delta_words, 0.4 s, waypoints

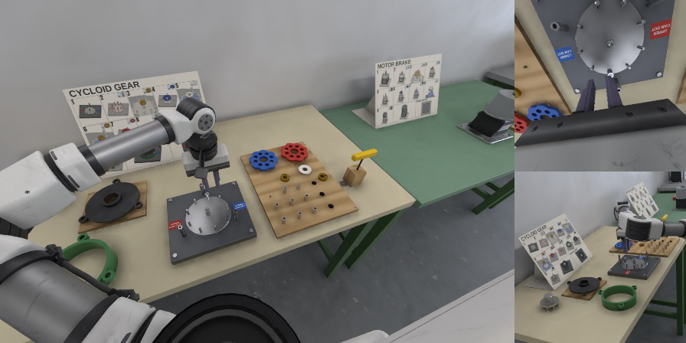R -132 459 395, 0 100 0, -94 0 -34, 20. Base. Camera 535, 0 72 70, 100 0 0

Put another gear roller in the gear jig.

R right 96 up 4 away 13 tipaway 0 open 7 B500500500
